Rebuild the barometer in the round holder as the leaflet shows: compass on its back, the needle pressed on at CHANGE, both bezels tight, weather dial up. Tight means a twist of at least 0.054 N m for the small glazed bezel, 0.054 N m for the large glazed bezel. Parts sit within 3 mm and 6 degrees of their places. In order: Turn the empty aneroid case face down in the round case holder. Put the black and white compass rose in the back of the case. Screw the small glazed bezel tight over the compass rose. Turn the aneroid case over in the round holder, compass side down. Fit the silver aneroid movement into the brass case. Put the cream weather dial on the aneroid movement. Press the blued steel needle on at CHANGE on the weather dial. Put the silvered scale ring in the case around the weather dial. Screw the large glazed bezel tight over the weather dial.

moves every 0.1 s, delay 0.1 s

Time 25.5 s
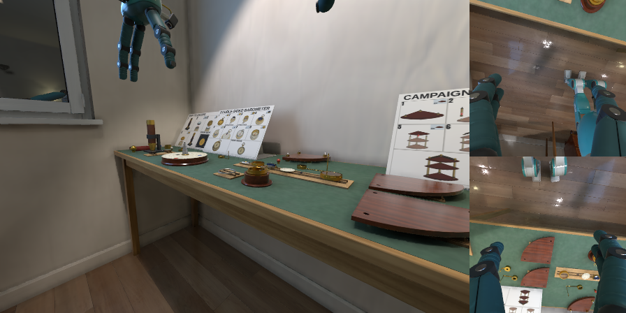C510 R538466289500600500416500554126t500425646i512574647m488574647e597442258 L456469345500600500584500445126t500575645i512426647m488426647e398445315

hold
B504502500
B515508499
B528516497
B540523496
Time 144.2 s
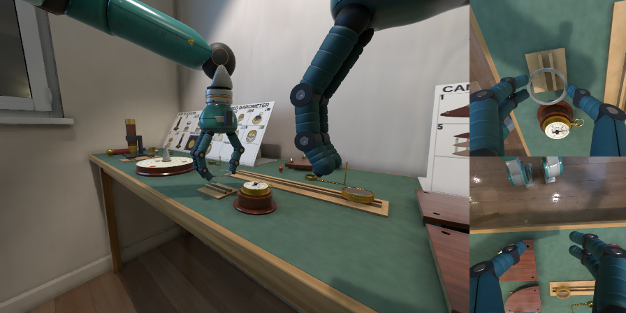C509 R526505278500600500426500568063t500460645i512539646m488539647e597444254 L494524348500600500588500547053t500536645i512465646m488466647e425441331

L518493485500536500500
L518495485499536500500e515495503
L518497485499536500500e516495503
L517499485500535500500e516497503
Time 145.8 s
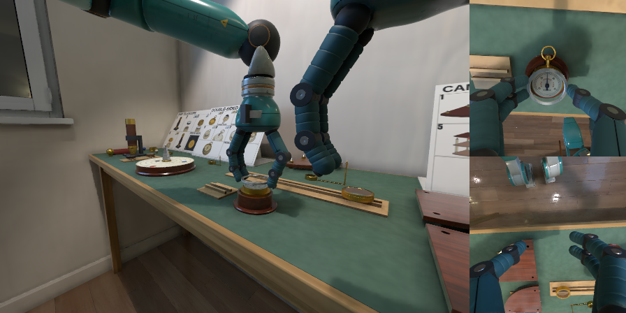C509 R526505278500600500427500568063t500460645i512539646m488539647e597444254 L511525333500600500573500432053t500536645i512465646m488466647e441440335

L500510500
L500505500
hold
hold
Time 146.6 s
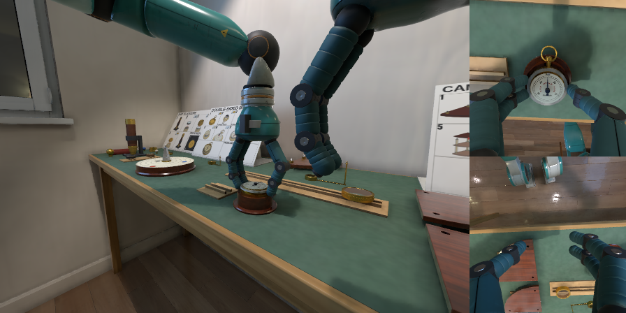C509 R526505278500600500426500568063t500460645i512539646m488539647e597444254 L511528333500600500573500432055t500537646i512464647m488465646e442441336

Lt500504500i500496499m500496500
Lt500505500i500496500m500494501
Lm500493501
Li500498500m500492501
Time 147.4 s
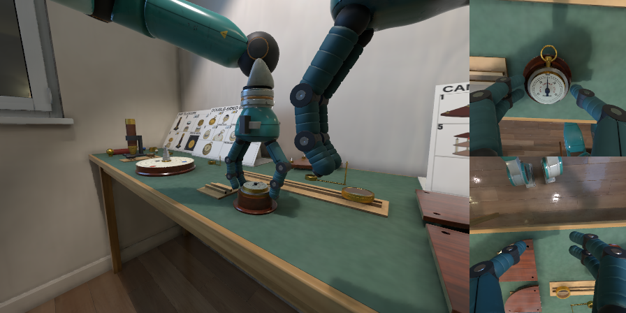C509 R526505278500600500426500568063t500460645i512539646m488539647e597444254 L510528333500600500573500432067t500542646i512459646m488458647e442441336

L500484500
L500482500m500501500
L500485501
hold
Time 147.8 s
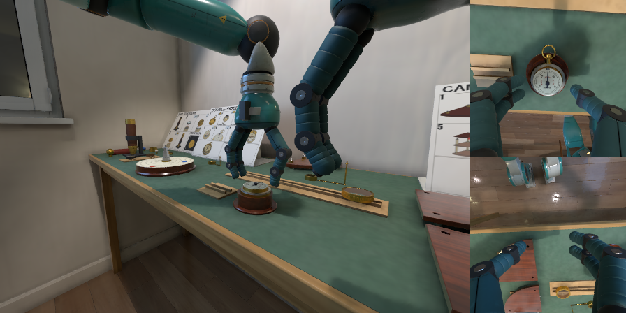C509 R526505278500600500426500568063t500460645i512539646m488539647e597444254 L510521333501600500573500432066t500542646i512459646m488458647e440439334

L500498500
hold
hold
L506500500500495501500t500498500i500502500m500502500
L514499501500489501500t500494500i500505500m500504500
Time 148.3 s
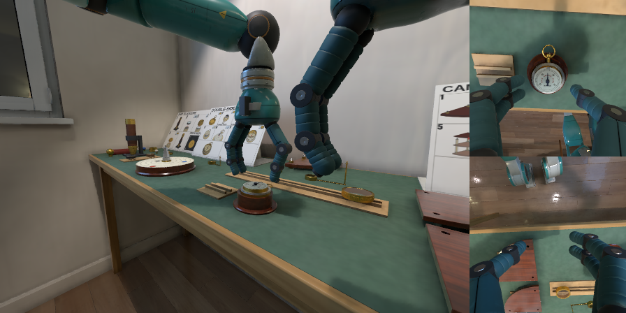C509 R526505278500600500426500568063t500460645i512539646m488539647e597444254 L511520333500600500575500434066t500542646i512459646m488459647e441439335

L526498501500479500500t500498500i500502500m500502500e528496501
L536497501500470499500e536492499
L542497501501464500500t500502500i500499500e542494498
L544499502500462500500i500499500e544498497
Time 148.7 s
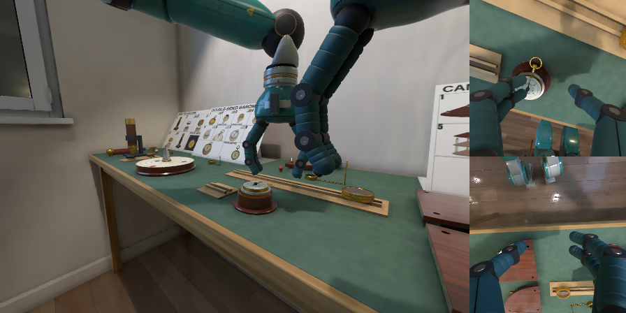C509 R526505278500600500426500568063t500460645i512539646m488539647e597444254 L525519333500600500595500469061t500540646i512462646m488461647e455437334

L544501502500461500500
L545502502501461499500
L545504501501462499500
L544506501500462500500
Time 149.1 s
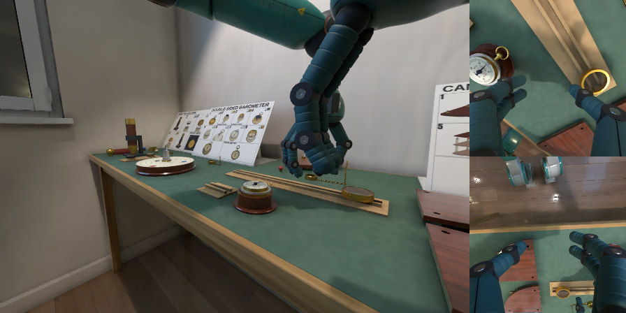C509 R526505278500600500426500568063t500459645i512539646m488539647e597444254 L545520334500600500597500526062t500540646i512461646m488461647e475438331

L542508501500463500500
L539509501501466499500
L529507501501474499500e529507488
L518504501500484499500e519505492
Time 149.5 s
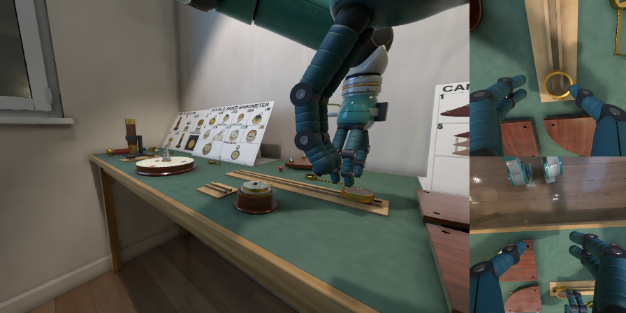C509 R526505278500600500426500568063t500459645i512539646m488539647e597444254 L561523334500600500573501568062t500540646i512461646m488461647e491442326

L509502501500492499500e510501495
Le503499498
hold
hold
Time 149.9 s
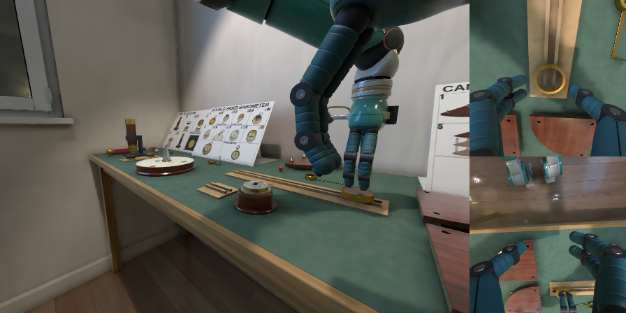C509 R526505278500600500426500568063t500459645i512539646m488539647e597444254 L563524335500600500568500573062t500540646i512461646m488461647e493443324

L501504501
L501509502
L501514503
L501515503
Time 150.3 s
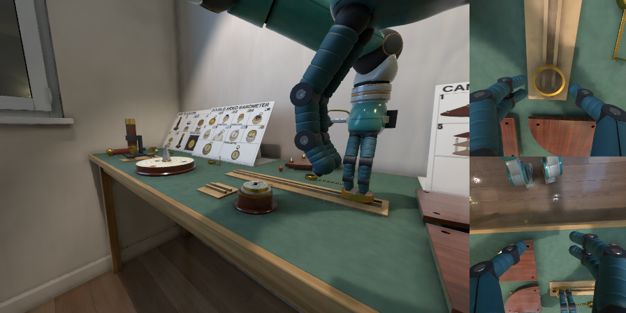C509 R526505278500600500426500568063t500459645i512539646m488539647e597444254 L564527335500600500568500573062t500540646i512461646m488461647e494445325

L501513501
L501508500501501500500
L500504500
hold
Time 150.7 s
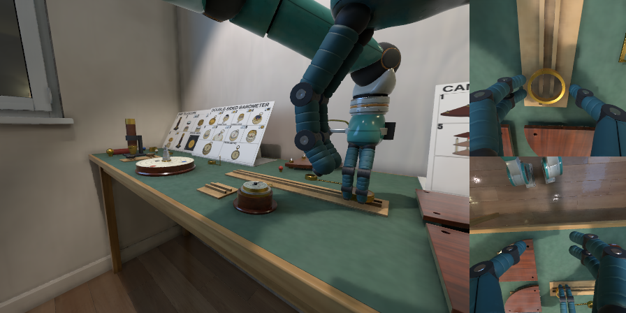C509 R526505278500600500426500568063t500459645i512539646m488539647e597444254 L564531336500600500569500573062t500540646i512461646m488461647e495447325

hold
L500500500t500496500i500504500m500504500
Lt500495500i500505500m500505500
Lt500495500i500505500m500505500
Lt500495500i500505500m500505500
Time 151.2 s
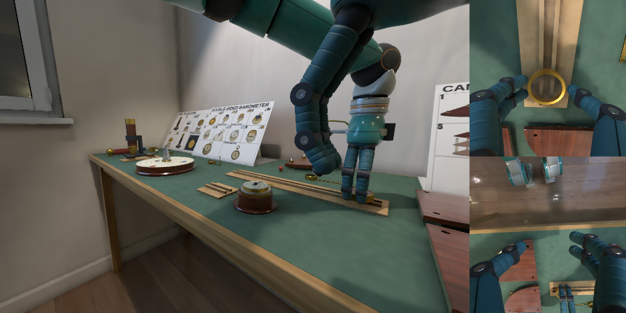C509 R526505278500600500426500568063t500460645i512539646m488539647e597444254 L564531336500600500569499573054t500536646i512465646m488465647e495447325

Lt500495500i500505500m500505500
Lt500495500i500505500m500505500
Lt500498500i500501500m500502500
Lt500493498i500504499m500504499
Lt500489497i500507498m500508498
Lt500488497i500509498m500509498
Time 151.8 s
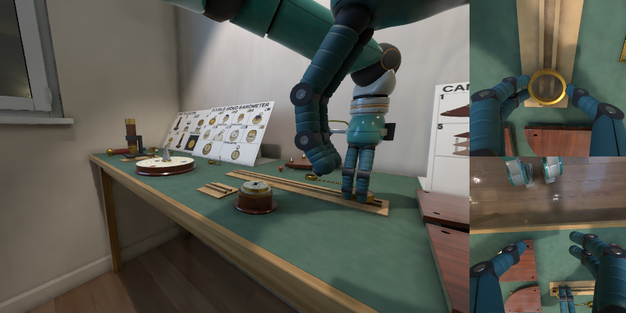C509 R526505278500600500426500568063t500460645i512539646m488539647e597444254 L564531336500600500569500573049t500533646i512467647m488468647e495447325

Li500510498m500510498
L500499500
L500493500
L498486500500498500500
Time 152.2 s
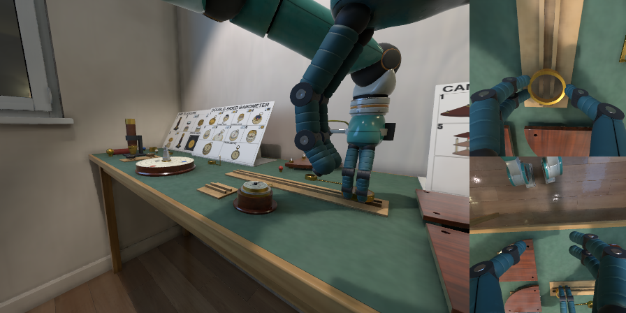C509 R526505278500600500426500568063t500460645i512539646m488539647e597444254 L564530336500600500569500573048t500533645i512468646m488468647e495446325

L489480500500488500500
L477477499500476500500
L466481499500465500500
L459487498500457500500
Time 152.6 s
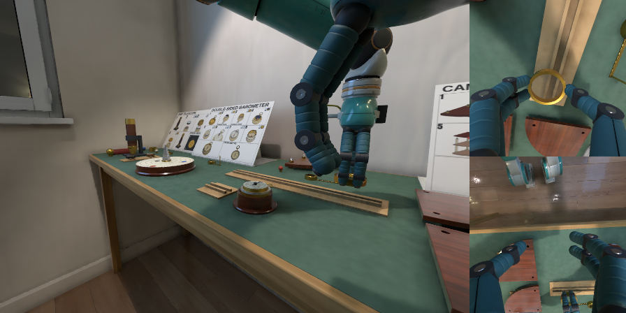C509 R526505278500600500426500568063t500460645i512539646m488539647e597444254 L555521335500600501542499591048t500533645i512468646m488468647e486437326

L456491498499454500500
L456493498499453500500e462483505
L457495498500453501500e459491507
L457497498500454501500e457499509
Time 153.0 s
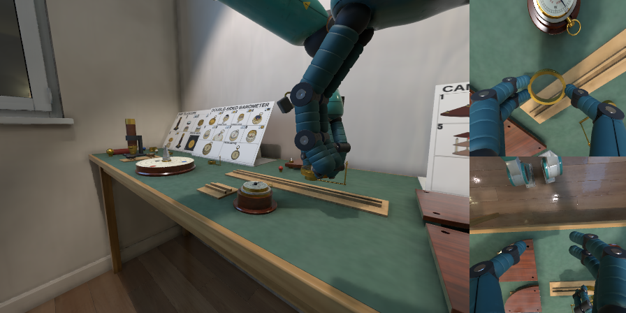C509 R526505278500600500426500568063t500460645i512539646m488539647e597444254 L536519335500600500475500597048t500533645i512468646m488468647e469429329

L457499498500454500500e456500507
L457501498500454500500e456504506
L460502498500457500500
L465503499499463501500
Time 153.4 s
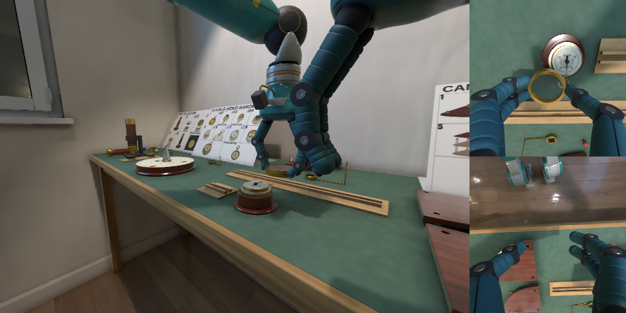C509 R526505278500600500426500568063t500460645i512539646m488539647e597444254 L518519334501600501420500561048t500533645i512468646m488468647e450430331

L475502499499473501500e476501499
L485501499500483501500e483507502
L493500499500492500500
L498500500
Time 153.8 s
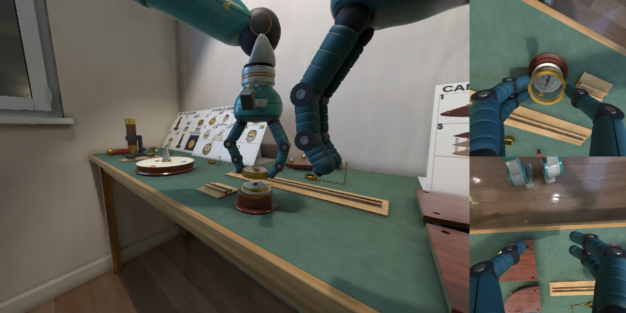C509 R526505278500600500426500568063t500460645i512539646m488539647e597444254 L510519333500600500407500536048t500533645i512468646m488468647e442431331

hold
L501500500500500501500
hold
L500500500
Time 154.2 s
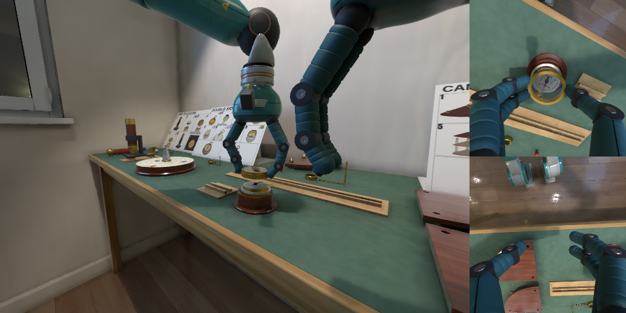C509 R526505278500600500426500568063t500459645i512539646m488539647e597444254 L510519333500600500407500535048t500533645i512468646m488468647e442431331

L500501500
L500504500
L500508500
L500511500
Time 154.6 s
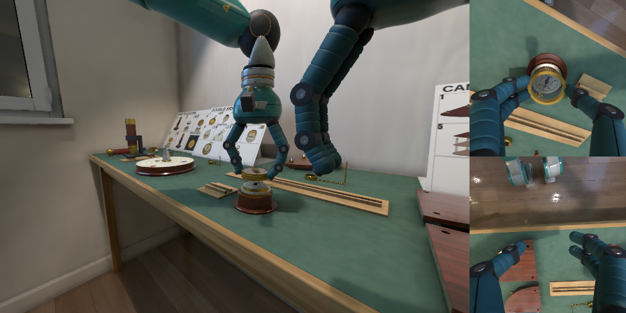C509 R526505278500600500426500568063t500460645i512539646m488539647e597444254 L510521333500600500407500535048t500533645i512468646m488468647e443432332

L501512500
L501510500
L500507500
hold
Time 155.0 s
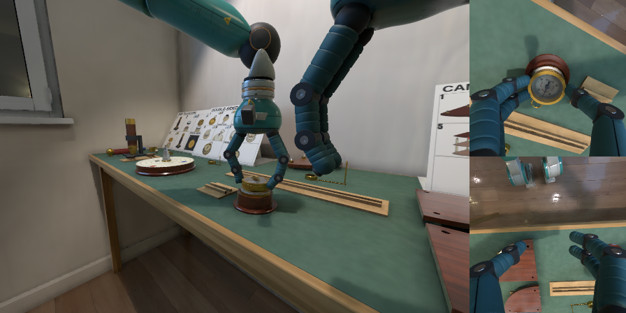C509 R526505278500600500426500568063t500460645i512539646m488539647e597444254 L511525333500600500407500536048t500533645i512468646m488468646e444434333

L500501500500501500500
L499501500500511500500
L499501500500523500500
L499501500500538500500
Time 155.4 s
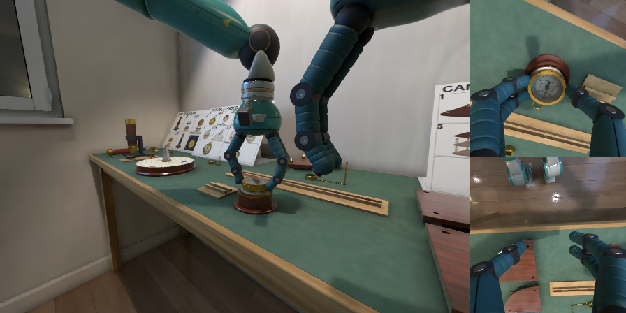C509 R526505278500600500426500568063t500460645i512539646m488539647e597444254 L510525333500600500414500551048t500533645i512468646m488468646e444434333

L499501500500549500500e497505502
L499501500500554500500
L499501501500555500500
L500501501500555501500e499505502
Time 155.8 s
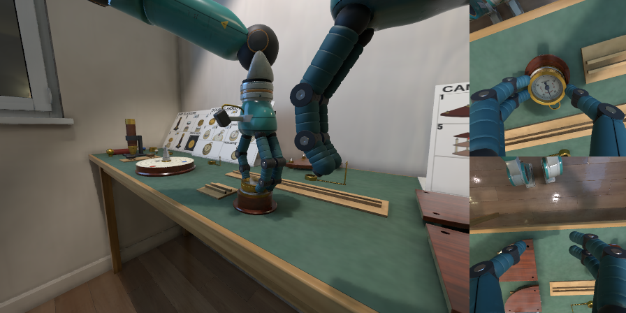C509 R526505278500600500427500568063t500460645i512539646m488539647e597444254 L510525333501600500473500596048t500533645i512468646m488468646e442437334

L500501501500555501500
L500501500500555500500e500504501
L500501501499555500500
L500501500500555500500
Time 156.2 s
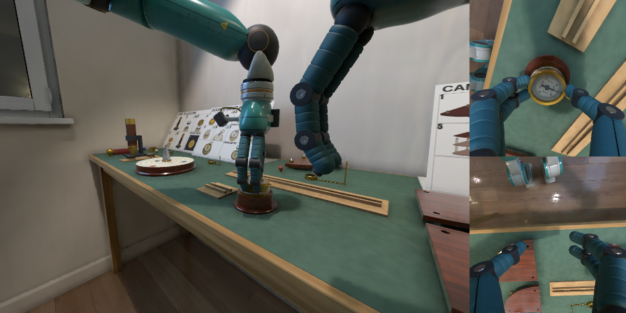C509 R526505278500600500426500568063t500460645i512539646m488539647e597444255 L510525333500600500552500586048t500533645i512468646m488468646e442439335

L501501500500555500500e500505502
L501501500500555500500
L501501500500555500500
L501501500500556500500e500503501
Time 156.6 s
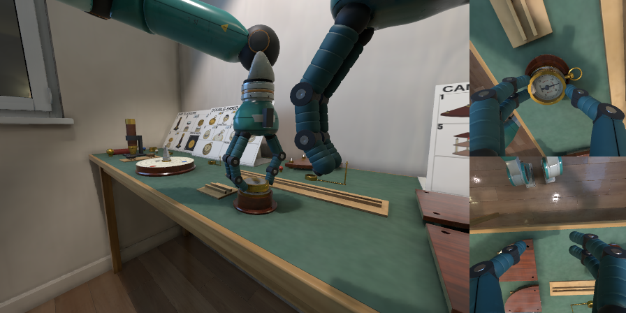C509 R526505278500600500427500568063t500460645i512539646m488539647e597444254 L511525333500600500598500521048t500533645i512468646m488468646e441441335

L501501500500556500500
L501501500500555500500
L500501500500555500500e499504501
L500501500500555500500
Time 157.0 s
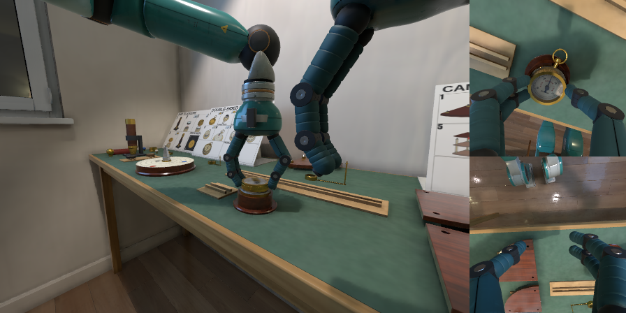C509 R526505278500600500426500568063t500459645i512539646m488539647e597444255 L511525333500600500582500442048t500533645i512468646m488468646e441443336

L500501499500555500500
L500501499499555500500e500503501
L500501499499555500500
L500501499500555500500
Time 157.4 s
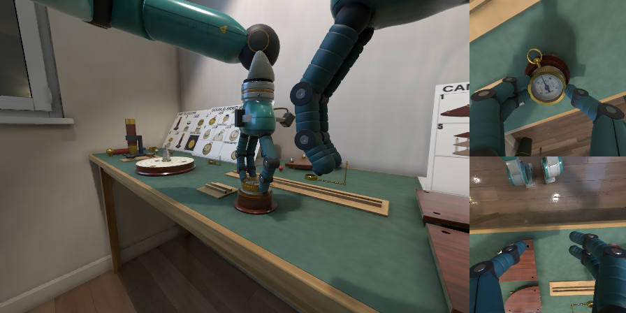C509 R526505278500600500427500568063t500460645i512539646m488539647e597444254 L511525333500600500514500401048t500533645i512468646m488468646e440444336

L500501500500555500500e500504501
L500501500500555500500
L500501499500555500500e500501500
L499501499500555500500
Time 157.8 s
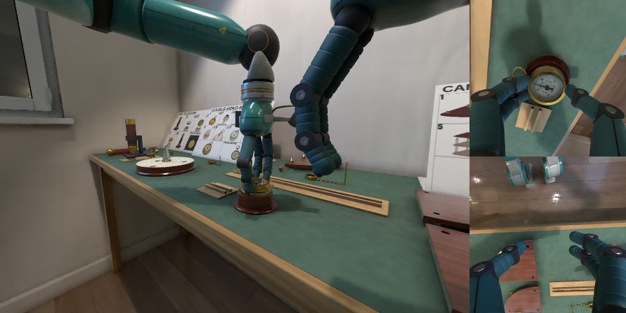C509 R526505278500600500426500568063t500460645i512539646m488539647e597444254 L510525333500600500438501422048t500533645i512468646m488468646e439446337

L499501499500554501500
L500501500499544501500
L500501500499532500500
L500501499500517500500
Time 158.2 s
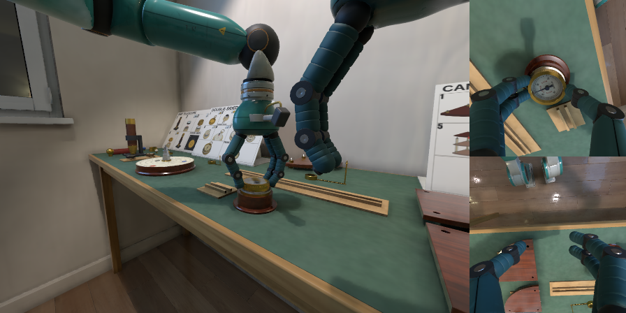C509 R526505278500600500426500568063t500459645i512539646m488539647e597444254 L510525333500600500403500476048t500533645i512468646m488468646e439447337

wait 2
Lt500491498i500507499m500507499
Lt500497500i500502500m500502500
Lt500501500i500499500m500499500
Lt500502500i500498500m500498500
Lt500503500i500497500m500497500
